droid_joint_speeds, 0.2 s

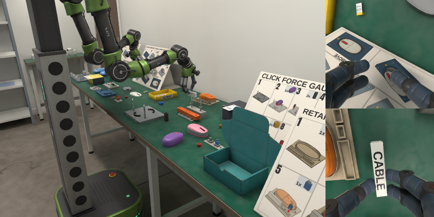R joints 4 3 101 10 -65 165, 549 -236 77, 0 0 -100, -99 -17 0, 10, tips 0 -13 145, 12 14 146, -12 14 146. L joints 14 9 104 -12 -112 -94, 507 282 132, 13 -46 -88, -23 85 -48, 28, tips 0 23 145, 12 -22 146, -12 -22 146. Torso joints 687. Base. Camera -295 -1385 505, 47 81 -35, 85 -52 -5

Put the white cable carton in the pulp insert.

[-0.07, 0.24, -0.33, -0.07, 0.09, 0.10, 1.00, 0.000, 0.000, 0.000, 0.000, 0.000, 0.000, 0.000, 0.000, 0.000, 0.00, 0.00, -0.01, 0.00, 0.00, 0.00, 0.78, 0.000, 0.000, 0.000, 0.000, 0.000, 0.000, 0.000, 0.000, 0.000, 0.000, 0.000, 0.000, 0.00]
